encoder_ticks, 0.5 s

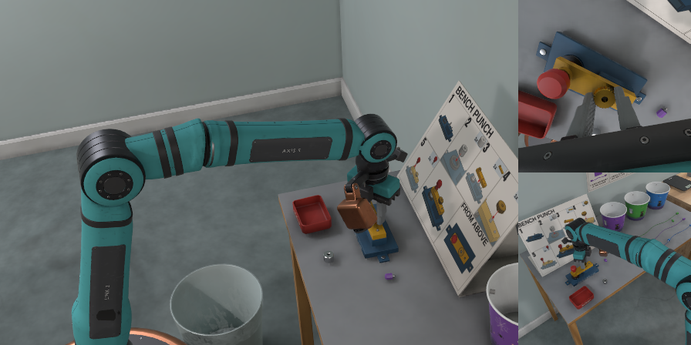R joints -31 10 96 0 74 146, 649 357 70, 0 0 -100, 91 -41 0, 27. Camera 828 -880 1228, -26 73 -63, 96 25 -11
1692,2157,3138,2046,2893,3706,27

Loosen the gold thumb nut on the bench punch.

1693,2157,3139,2047,2893,3442,0
